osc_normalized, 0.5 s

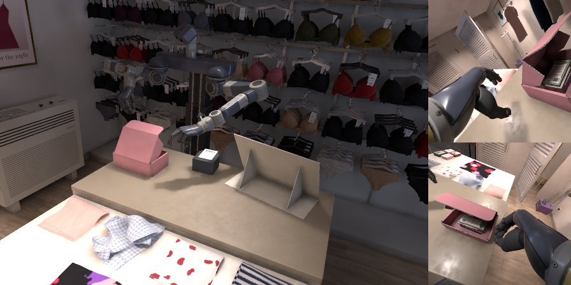R 450 -126 249, -2 35 -94, 100 -1 -2, 0, tips 16 41 123, 23 55 125, 6 56 124, -10 40 65, -21 39 59. L 564 238 181, 37 -32 -87, -73 49 -49, 69, tips 15 -5 124, 24 -89 125, 7 -89 125, -10 -40 66, -21 -39 60. Base. Camera 1718 936 820, -83 -36 -41, -43 90 7

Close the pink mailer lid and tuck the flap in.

[-0.022, 0.318, 0.052, -0.210, 0.091, 0.076, 1.00, -0.003, 0.016, 0.008, 0.002, -0.024, 0.001, 0.000, -0.016, 0.006, 0.000, 0.000, 0.006, 0.000, 0.000, 0.000, 0.161, 0.038, 0.028, 0.318, -0.162, -0.371, -0.74, 0.000, 0.047, 0.000, 0.000, -0.043, 0.000, 0.000, -0.047, 0.000, 0.000, 0.000, 0.000, 0.000, 0.000, 0.000, 0.000, 0.000, 0.000]
